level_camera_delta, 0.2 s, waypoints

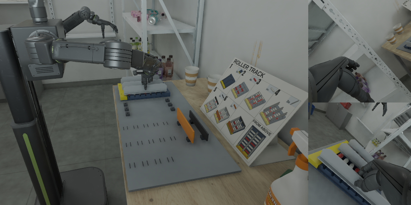R -49 469 1078, 0 100 6, -22 -6 97, 0, tips 13 35 104, 20 45 105, 5 46 105, -9 36 47, -18 36 42. L -301 261 1518, 30 95 9, -91 31 -27, 81, tips 13 10 103, 18 -89 104, 3 -90 105, -11 -90 102, -24 -88 86. Base. Camera 541, 0 46 89, 100 0 0

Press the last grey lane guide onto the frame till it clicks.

R500505500500500500501t505534478i495482490m499482489r500500500l500500500 L500500500500500500500t500500500 B500500500
